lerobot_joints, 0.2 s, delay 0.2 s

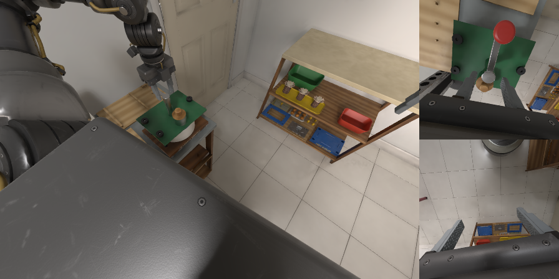R joints 130 25 -129 84 -75 38 141, 577 -290 356, 0 0 -100, 0 100 0, 110. L joints 131 63 -128 128 -79 14 51, 395 416 237, 0 -1 -100, 99 -16 0, 50. Torso joints 735. Base. Head 32 59. Camera 108 37 635, 43 27 -86, 53 -85 0
{"right_j1.pos": 130.4, "right_j2.pos": 24.9, "right_j3.pos": -129.2, "right_j4.pos": 84.0, "right_j5.pos": -74.8, "right_j6.pos": 37.8, "right_j7.pos": 141.5, "right_grip.pos": 100, "left_j1.pos": 131.4, "left_j2.pos": 62.7, "left_j3.pos": -127.8, "left_j4.pos": 127.5, "left_j5.pos": -79.0, "left_j6.pos": 14.4, "left_j7.pos": 51.2, "left_grip.pos": 45, "t1.pos": 735.3, "forward.pos": 0.0, "left.pos": 0.0, "turn_left.pos": 0.0, "pan.pos": 32.1, "tilt.pos": 59.2}

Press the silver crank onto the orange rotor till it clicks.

{"right_j1.pos": 130.5, "right_j2.pos": 24.7, "right_j3.pos": -129.2, "right_j4.pos": 84.0, "right_j5.pos": -74.9, "right_j6.pos": 37.9, "right_j7.pos": 141.5, "right_grip.pos": 100, "left_j1.pos": 148.5, "left_j2.pos": 60.3, "left_j3.pos": -133.5, "left_j4.pos": 129.2, "left_j5.pos": -81.5, "left_j6.pos": 26.5, "left_j7.pos": 51.2, "left_grip.pos": 61, "t1.pos": 734.7, "forward.pos": -0.1, "left.pos": 0.0, "turn_left.pos": 0.0, "pan.pos": 32.0, "tilt.pos": 59.2}
